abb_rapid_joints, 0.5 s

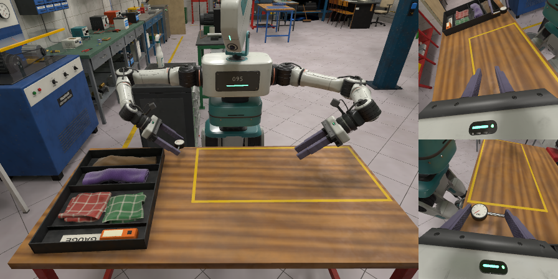R joints 86 95 -98 115 -44 67 -84, 330 -273 898, 1 76 -65, 100 -2 0, 99. L joints 87 57 -81 79 -47 81 -80, 510 208 979, -4 -75 -67, -99 13 -9, 40. Torso joints 300. Base. Camera 1299 -106 1535, -85 -2 -53, -1 100 -2
T_ROB_R: MoveAbsJ [86.4,95.1,-98.0,114.6,-43.9,67.2,-84.5], vmax, fine, tool0;
T_ROB_R: g_MoveTo 99.4;
T_ROB_L: MoveAbsJ [87.4,57.1,-81.0,78.8,-46.9,80.6,-79.6], vmax, fine, tool0;
T_ROB_L: g_MoveTo 40.2;
Set_torso [299.6];
Set_base [0.0,0.0,0.0];

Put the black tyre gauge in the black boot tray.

T_ROB_R: MoveAbsJ [87.6,94.0,-95.2,111.1,-42.6,68.8,-81.1], vmax, fine, tool0;
T_ROB_R: g_MoveTo 94.5;
